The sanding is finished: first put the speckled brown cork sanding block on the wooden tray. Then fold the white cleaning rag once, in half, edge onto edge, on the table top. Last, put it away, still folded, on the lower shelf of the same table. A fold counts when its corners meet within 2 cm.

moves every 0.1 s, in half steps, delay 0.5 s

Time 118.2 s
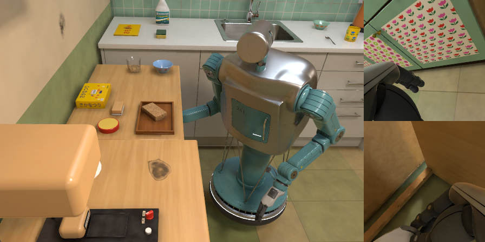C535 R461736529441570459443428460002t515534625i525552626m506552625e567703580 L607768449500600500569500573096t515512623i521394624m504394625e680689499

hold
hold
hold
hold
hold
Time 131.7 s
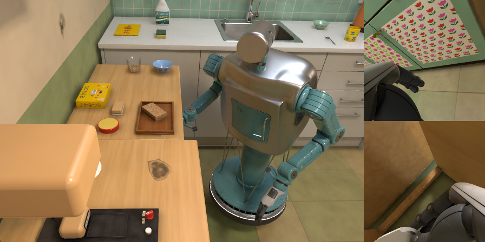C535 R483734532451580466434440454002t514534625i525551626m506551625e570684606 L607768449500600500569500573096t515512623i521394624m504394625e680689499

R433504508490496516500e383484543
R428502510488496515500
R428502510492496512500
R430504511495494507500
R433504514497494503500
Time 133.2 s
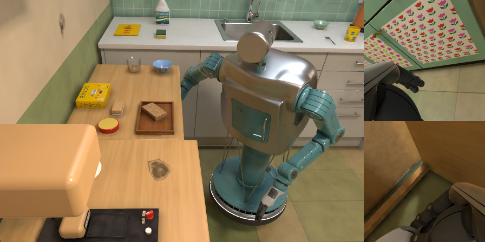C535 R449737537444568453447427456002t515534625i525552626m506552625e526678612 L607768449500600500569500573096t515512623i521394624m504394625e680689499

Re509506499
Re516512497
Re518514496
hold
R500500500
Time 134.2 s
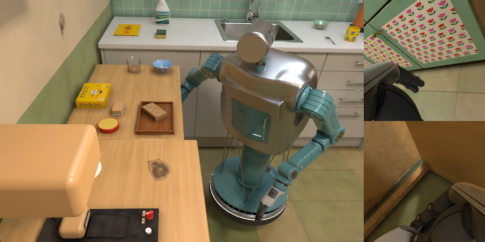C535 R449737537444568453447427456002t515534625i525552626m506552625e529680611 L607768449500600500569500573096t515512623i521394624m504394625e680689499

hold
hold
hold
hold
hold
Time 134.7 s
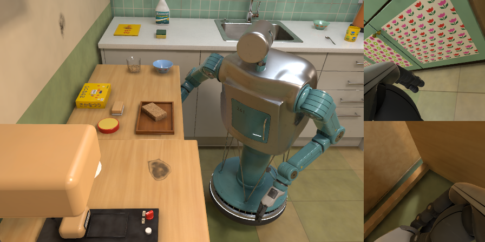C535 R449737537444568453447427456002t515534625i525552626m506552625e529680611 L607768449500600500569500573096t515512623i521394624m504394625e680689499

hold
hold
hold
hold
hold
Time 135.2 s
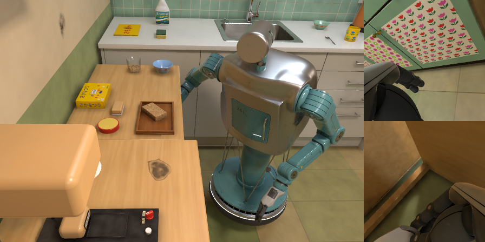C535 R449737537444568453447427456002t515534625i525552626m506552625e529680611 L607768449500600500569500573096t515512623i521394624m504394625e680689499

hold
hold
hold
hold
hold
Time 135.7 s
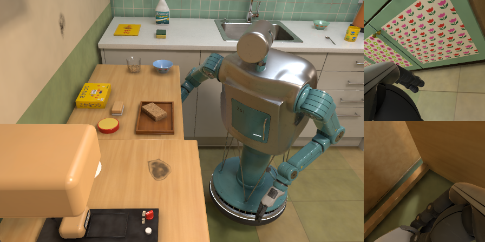C535 R449737537444568453447427456002t515534625i525552626m506552625e529680611 L607768449500600500569500573096t515512623i521394624m504394625e680689499

Re511508498
Re529522491
Re540532484
Re540532483
Re534528482
Re530524481
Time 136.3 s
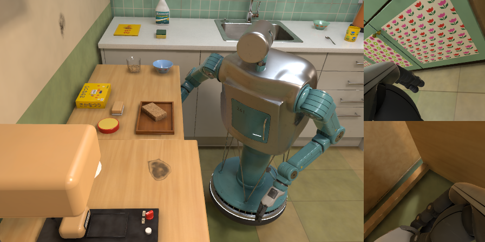C535 R449737537444568453447427456002t515534625i525552626m506552625e529680611 L607768449500600500569500573096t515512623i521394624m504394625e680689499

Re526524480
Re524522481
Re521520482
Re521518482
Re520518480
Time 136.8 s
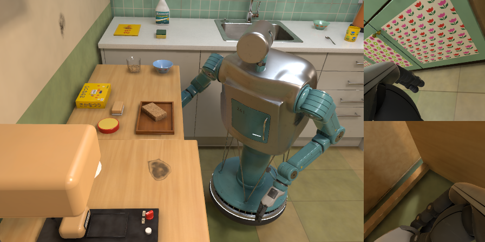C535 R449737537444568453447427456002t515534625i525552626m506552625e539688607 L607768449500600500569500573096t515512623i521394624m504394625e680689499

Re518518479
Re519520477
Re520520475
Re518520473
Re519520471
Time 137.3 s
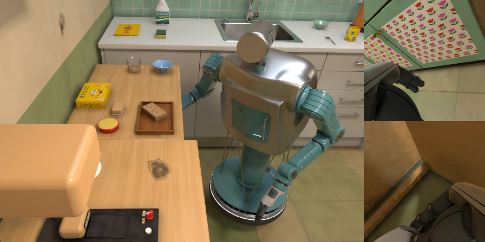C535 R449737537444568453447427456002t515534625i525552626m506552625e545693602 L607768449500600500569500573096t515512623i521394624m504394625e680689499

R500500500e518522466
Re519524460
Re519526454
Re520526445
Re514522448
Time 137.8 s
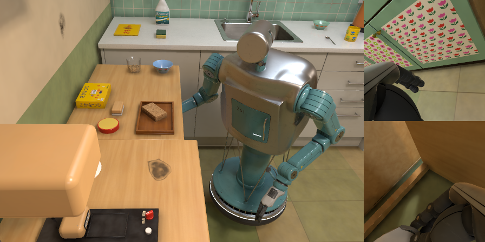C535 R449737537444568453447427456002t515534625i525552626m506552625e549698595 L607768449500600500569500573096t515512623i521394624m504394625e680689499

hold
hold
hold
hold
R486500503500498500500
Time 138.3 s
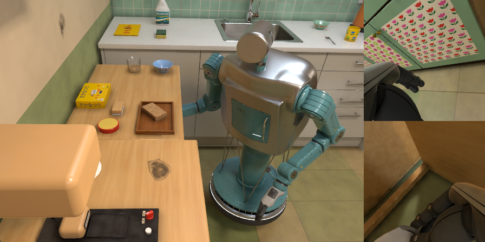C535 R449737537444568453447427456002t515534625i525552626m506552625e554704583 L607768449500600500569500573096t515512623i521394624m504394625e680689499

R473502505
R461502507500496500500
R457500508500494500500
R456502510
R459504509500496500500
R459504507
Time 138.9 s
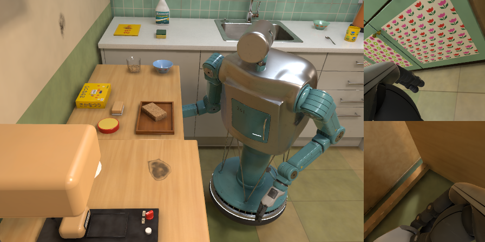C535 R446737538445568452448427456002t515534625i525552626m506552625e551705582 L607768449500600500569500573096t515512623i521394624m504394625e680689499

R462506505
R469508504
R471506503
R475506504
R480506503
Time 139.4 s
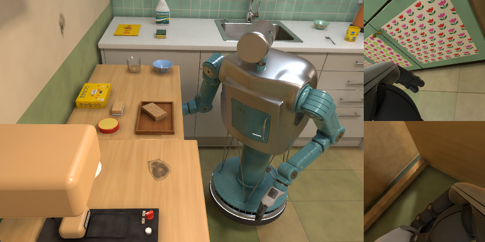C535 R435738540447568450450427454002t515534625i525552626m506552625e539704582 L607768449500600500569500573096t515512623i521394624m504394625e680689499

R482506502
R482506502
R489504502
hold
hold
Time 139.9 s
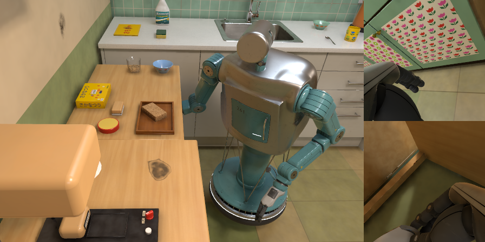C535 R428740541447568450450427454002t515534625i525552626m506552625e531704580 L607768449500600500569500573096t515512623i521394624m504394625e680689499

hold
hold
hold
hold
hold
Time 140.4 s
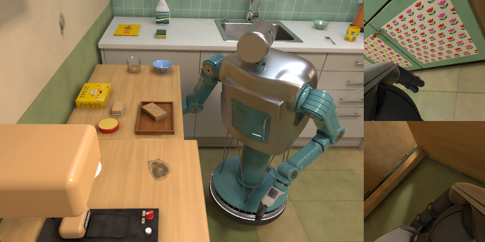C535 R425740541447568450450427454002t515534625i525552626m506552625e528703579 L607768449500600500569500573096t515512623i521394624m504394625e680689499

hold
hold
hold
hold
hold
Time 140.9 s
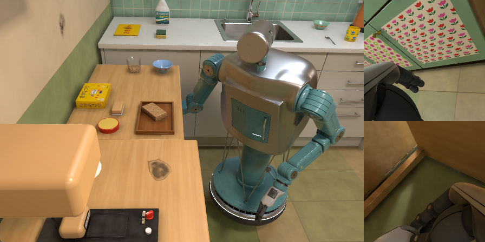C535 R425740541447568450450427454002t515534625i525552626m506552625e528703579 L607768449500600500569500573096t515512623i521394624m504394625e680689499

hold
hold
hold
hold
hold
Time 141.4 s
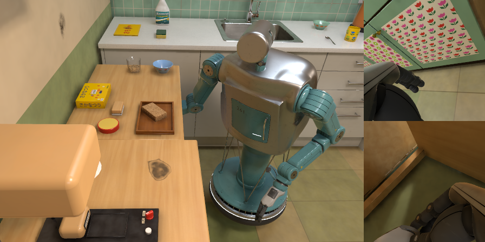C535 R425740541447568450450427454002t515534625i525552626m506552625e528703579 L607768449500600500569500573096t515512623i521394624m504394625e680689499

hold
hold
hold
hold
hold
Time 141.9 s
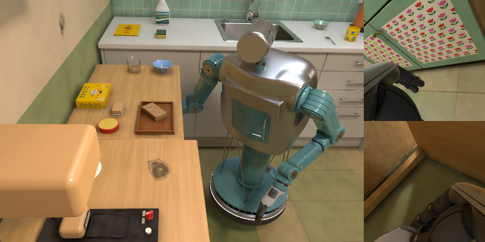C535 R425740541447568450450427454002t515534625i525552626m506552625e528703579 L607768449500600500569500573096t515512623i521394624m504394625e680689499

R508502494e512506491
R519504488502500501500
R525506483
R528506482501500498500
R532506482501500498500
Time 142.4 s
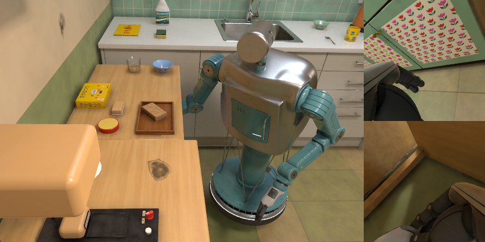C535 R425740541447568450450427454002t515534625i525552626m506552625e528703579 L607768449500600500569500573096t515512623i521394624m504394625e680689499

R537508479
R542512477503500499500
R544512473
R546510474501500498500
R546512472501500498500e537498509
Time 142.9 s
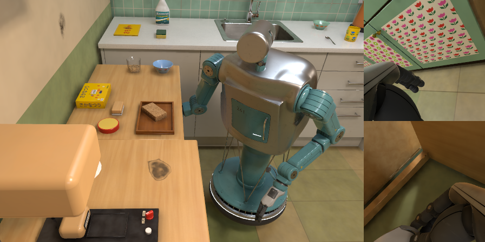C535 R432742537447569451449428453002t515534625i525552626m506552625e535705579 L607768449500600500569500573096t515512623i521394624m504394625e680689499

R548512473501500498500e534494518
R548514473503500497500e534494518
R547518475506502494500
R547520475507506492500
R549522477508510490500
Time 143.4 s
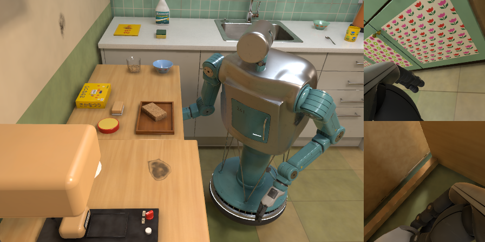C535 R443745531448571452448429452002t515534625i525552626m506552625e545706579 L607768449500600500569500573096t515512623i521394624m504394625e680689499

R547528476508514488500
R546534478510518484500
R544538478510524484500
R543540481510528484500
R542544483510532484500
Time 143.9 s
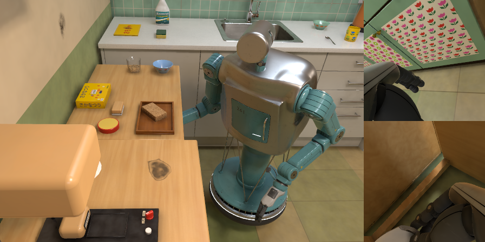C535 R456750524450576458442435451002t515534625i525552626m506551625e554705582 L607768449500600500569500573096t515512623i521394624m504394625e680689499

R541552485509534486500e509512474
R540554484507536488500e511518457
R535556485504536489500e506518453
R535558485501538490500e499518451
R535558485503538492500e494520447
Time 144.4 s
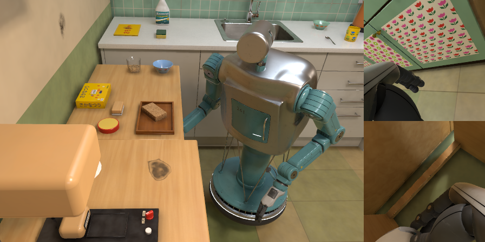C535 R468760519454586476423449462002t514534625i525551626m506551625e555702587 L607768449500600500569500573096t515512623i521394624m504394625e680689499

R533556486503536492500e488518445
R533556486502536494500e482516443
R533556486499536496500e478514437
R533554486499534496500e476512432
R533552486501534498500e481510423
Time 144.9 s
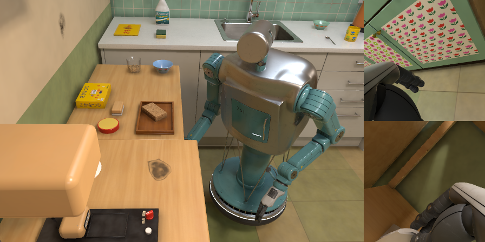C535 R478776516458590494410457489002t513534625i525551626m506551625e556707575 L607768449500600500569500573096t515512623i521394624m504394625e680689499

R530546487502532501500e489506418
R530536487502526501500e491502425
R527526489500518500500e489496443
R522520493500510500500e489496460
R512514496501504498500
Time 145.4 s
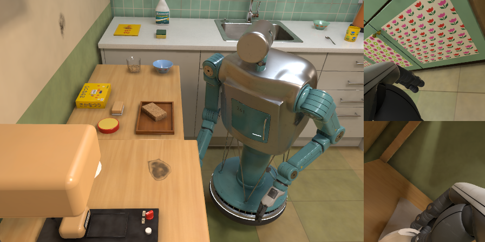C535 R485789513461592506409460515002t512534625i525550626m506551625e551710562 L607768449500600500569500573096t515512623i521394624m504394625e680689499

hold
hold
R500502500
hold
hold
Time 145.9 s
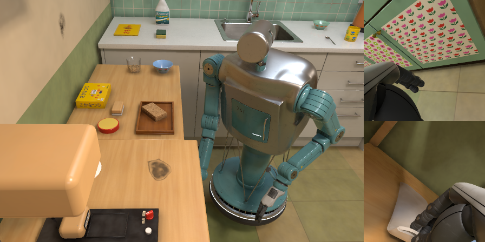C535 R492797511461591513414459530002t512533625i525550626m506551625e548710544 L607768449500600500569500573096t515512623i521394624m504394625e680689499

R502502501
R504504499
Rt504511497i499497499m500499499
Rt503501499i500509501m500509501
Rt503492499i501517500m500517501
Rt503489499i500518500m500517500
Rt501489500i499515499
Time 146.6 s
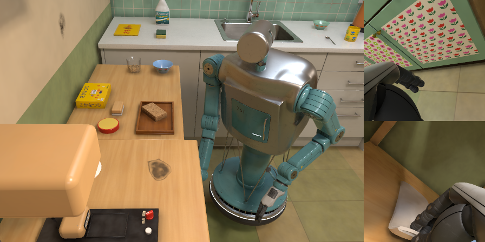C535 R493797511461591513414459530002t512533625i524550626m506551625e548710544 L607768449500600500569500573096t515512623i521394624m504394625e680689499

Rt500495500i499506499
Rt500499500
R502500501m500501501
R511496498e499502508
R525492494t500499500i500501500m500501500e502502513
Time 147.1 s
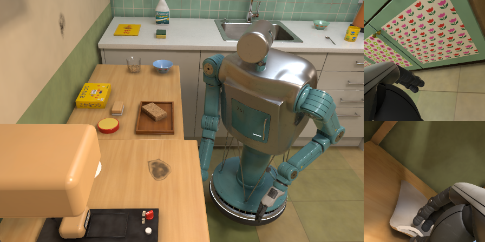C535 R493797511462591513414459530026t515526624i525567626m506568625e548710544 L607768449500600500569500573096t515512623i521394624m504394625e680689499

R538488495e507502515
R549486494t500498500i500502500m500501500e512500515
R550480497t500498500i500502500m500502500e519500524
R547474504501498498500t500498500
R538462524499492496500t500494500i500506500m500506500
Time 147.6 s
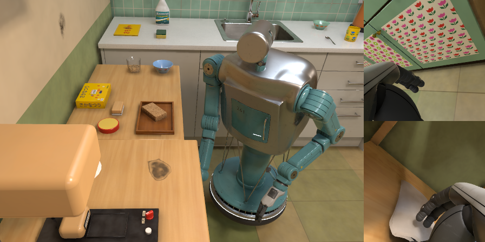C535 R495797510462591513414459530032t515523624i524570625m507571626e548711545 L607768449500600500569500573096t515512623i521394624m504394625e680689499

R527450544498486495500t500498500i500502500m500502500
R519442560498482495500t500494500i500506500m500506500
R515442569498478493500t500498500i500501500m500501500
R507456581500474494500t500493500i500506500m500506500
R502470590499470496500t500499500i500501500m500501500
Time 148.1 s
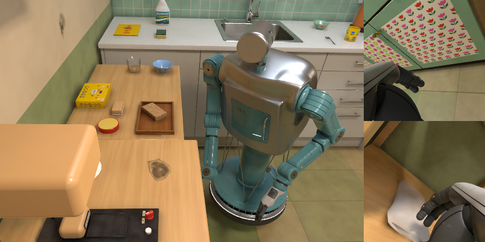C535 R506792510462592513413460530037t515521624i524573625m507573625e552711551 L607768449500600500569500573096t515512623i521394624m504394625e680689499

R495484598501466498500t500494500i500506500m500506500e452440617
R491494601501464498500t500499500i500501500m500501500
R489500602501464498500t500494500i500506500m500506500
R489500602499462497500t500499500i500501500m500501500
R487500602499462497500t500494500i500506500m500506500
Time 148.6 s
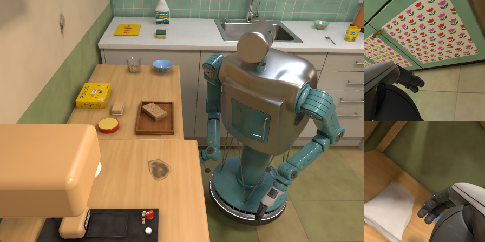C535 R511779525466594506407466515049t515515624i524579625m507579625e555705582 L607768449500600500569500573096t515512623i521394624m504394625e680689499

R487500602501464496500t500499500i500501500m500501500
R490500598501466496500t500494500i500506500m500506500
R490500592501468498500t500498500i500501500m500501500
R492502576501474498500t500495500i500504500m500504500
R494502553501482498500
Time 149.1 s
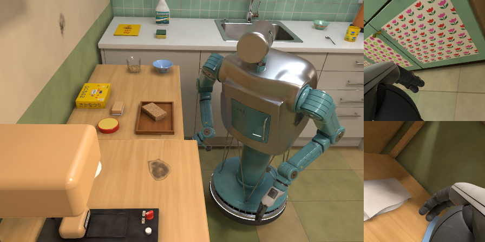C535 R509776554469595494407468480060t515509624i524585625m507585625e538683611 L607768449500600500569500573096t515512623i521394624m504394625e680689499

R496500528500490500500
hold
hold
hold
hold
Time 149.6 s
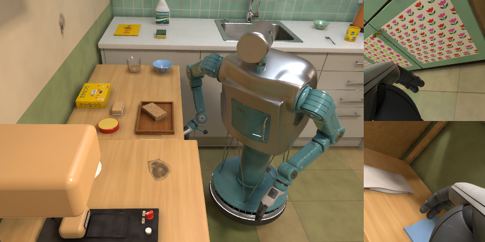C535 R507777576474596486416471455072t515503624i524590625m507590625e527671617 L607768449500600500569500573096t515512623i521394624m504394625e680689499

R498500489501506498500t501501500i500499500m500499500
R494502475501512496500t501503500i500497500m500497500
R492504457503520492500i500498500m500498500e498510493
R489504443501526490500t500507500i499496500m500496499
R486504431502530488500t500504500i500496500m500496500
R486504427504534489500t500503500i500497500m500498500
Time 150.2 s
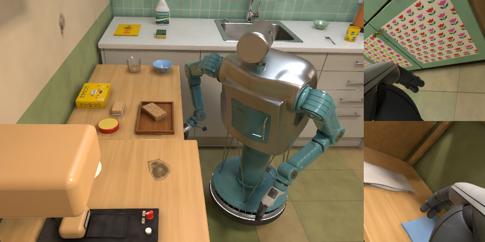C535 R506777578475596486417471453074t515502624i524591625m507591625e527671617 L607768449500600500569500573096t515512623i521394624m504394625e680689499

R487504425504534489500i500498500m500498500
R484504426502534488500t500501500
R478508424502534488500t500506500i500497500m500497500e509556457
R475512423502534488500t500504500i500495500m500496500e505560444
R468516425502530488500t500504500i500495500m500495500
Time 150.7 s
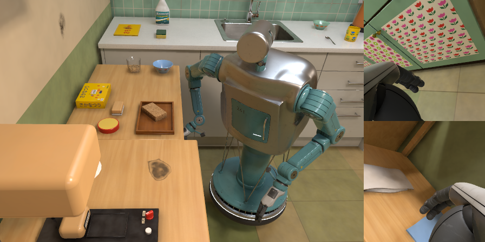C535 R504777567479597491408477469064t515508624i524587625m507587625e528675615 L607768449500600500569500573096t515512623i521394624m504394625e680689499

R462520433501524490500t500504500i500495500m500495500
R456524440501520492500t500499500i500499500m500499500
R450528444500516494500t500504500i500498500m500499500
R447528447498514495500t500501500i500498500m500498500
R446528449498514495500i500499500m500499500e476528432
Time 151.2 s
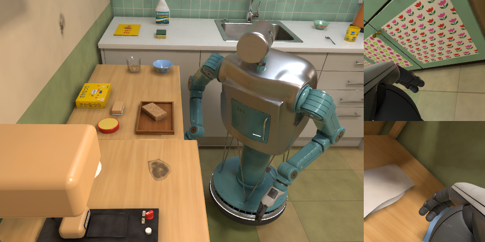C535 R499780545489599499401489502055t516512624i524582625m507583625e532692601 L607768449500600500569500573096t515512623i521394624m504394625e680689499

R446530449499514496500t500505500i500497500m500497500
R450528450499512496500t500504500i500497500m500496500
R459522460499510496500i500498500m500498500
R470516470499508497500i500499500m500499500
R485508484t500502500i500499500m500499500
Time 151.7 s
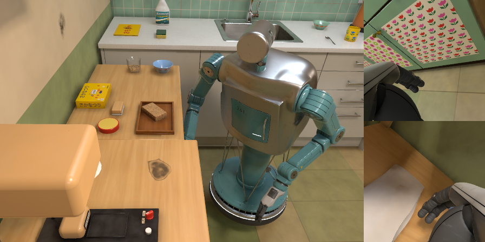C535 R486787530496600500402496519048t516515624i524578625m507579625e529702583 L607768449500600500569500573096t515512623i521394624m504394625e680689499

Rt500506499i500497500m500497500
Rt499500500i500499500m500499500
hold
Ri500501500
R499506502
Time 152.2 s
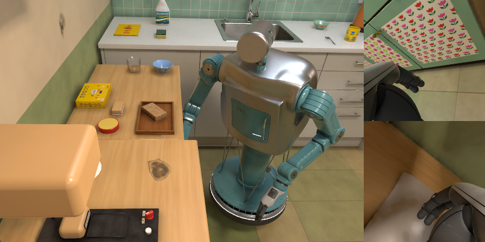C535 R476793519500600500404500528041t516519625i524575625m507576625e525706569 L607768449500600500569500573096t515512623i521394624m504394625e680689499

R500514500t500499500
R501522498
R502526501
R502526501501500503500
R500522500
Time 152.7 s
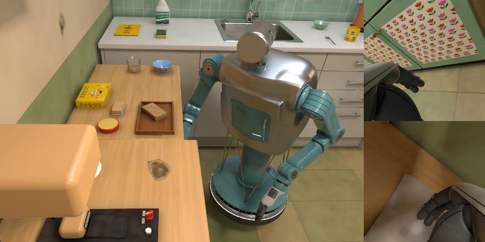C535 R476793519500600500404500528039t515520624i524574625m507574625e525706569 L607768449500600500569500573096t515512623i521394624m504394625e680689499

R500516500
R499508502
hold
Rt501501500m500501501
R502506501
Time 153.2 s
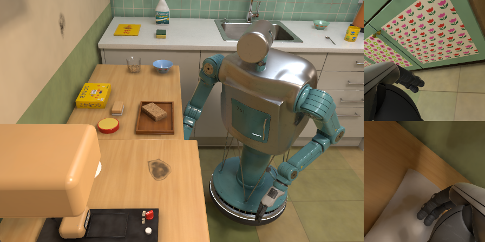C535 R476800519499600501404499528040t515519624i524574625m507574625e526707564 L607768449500600500569500573096t515512623i521394624m504394625e680689499

hold
R509506499i501501500
R518506498
R527506497
R530508498
R532508499
R533506497t500497500i499499500
R533506497
R530506498t500495501
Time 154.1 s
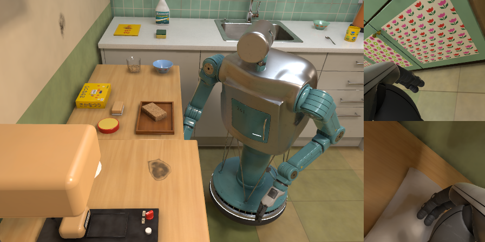C535 R477800519498600501404498528039t515521624i524575625m507575625e526707564 L607768449500600500569500573096t515512623i521394624m504394625e680689499

R530506498m499498500e508502503
R530508498
R530508498t500496500i500498500
R533506497
R533506497t500495500
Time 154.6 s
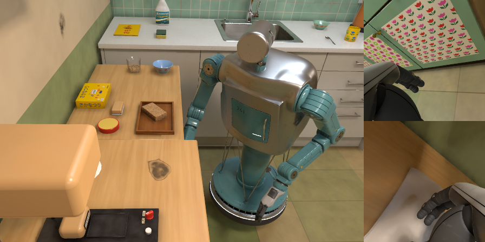C535 R484800518498600501404498528039t516522624i524575625m507576625e531708565 L607768449500600500569500573096t515512623i521394624m504394625e680689499

R530508498m500499500
R530508498t500496501
R529506497
R522506499m501499500
hold
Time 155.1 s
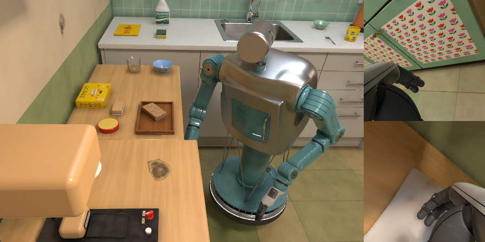C535 R491800517498600501404498528040t515520624i524575625m506575625e533709566 L607768449500600500569500573096t515512623i521394624m504394625e680689499

hold
Rt499497500
hold
hold
R506494502
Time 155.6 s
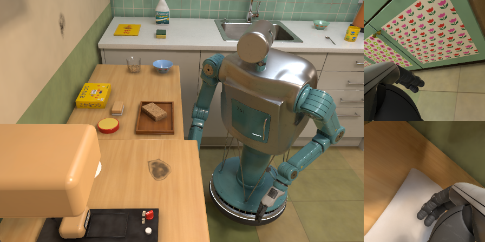C535 R496800516498600501404498528040t516519625i524574625m506574625e536709566 L607768449500600500569500573096t515512623i521394624m504394625e680689499

R506480502500500500500
R501468504
R498462512499498502500t500501500m500501500
R499468532501490504500t500503500i500501500
R500478553500482506500
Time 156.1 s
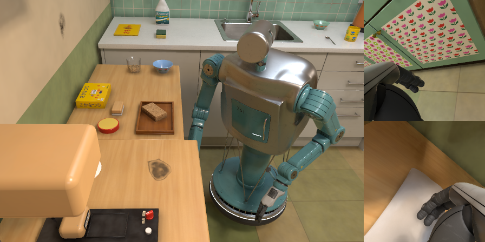C535 R496800516498600501404498528040t516519624i524574625m507574625e536709566 L607768449500600500569500573096t515512623i521394624m504394625e680689499

R499486574499476508500e483466583
R498490589499472510500e478456590
R497490592500470511500e480450586
R498490593500470511500e482446579
R498490595500470511500e483444570
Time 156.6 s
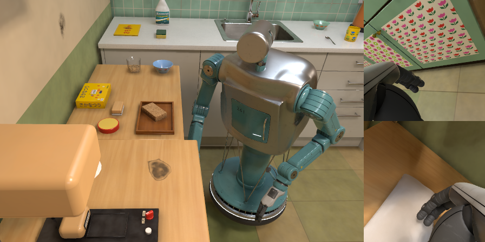C535 R496792521496600500403496523041t515518625i524574625m507574625e536706578 L607768449500600500569500573096t515512623i521394624m504394625e680689499

R498492595499470510500e484444562
R496492594498472512500e483446553
R497490592498472512500
R497490590500472511500
R497492584501474509500
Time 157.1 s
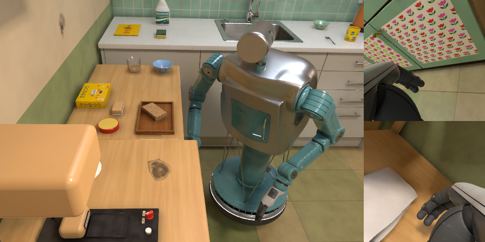C535 R495789544487599498401487498040t515519625i524575625m507574625e531693600 L607768449500600500569500573096t515512623i521394624m504394625e680689499

R498494565499480508500
R499496544498486506500
R501498522
R500500506502498501500
hold
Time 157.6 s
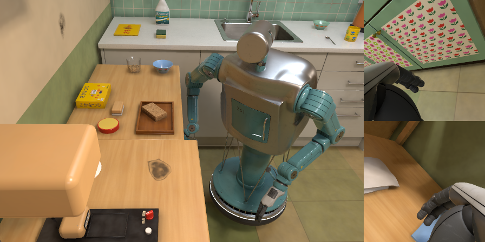C535 R494786568478597493407477472040t515519625i524575625m507574625e527680611 L607768449500600500569500573096t515512623i521394624m504394625e680689499

R498500499500500500500
hold
R500500500
R501500492
R501500475501502498500
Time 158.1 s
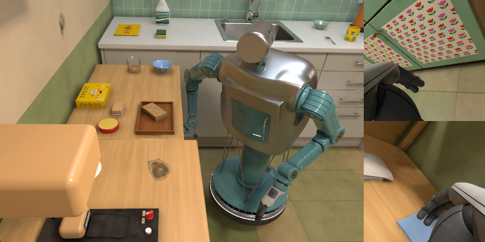C535 R494785576476597491410474464040t515519625i524575625m507574625e526678612 L607768449500600500569500573096t515512623i521394624m504394625e680689499

R500502451502504494500
R501502426503506491500
R501504409504506489500
R502502401505506487500e492532469
R500504400505506487500e490536462
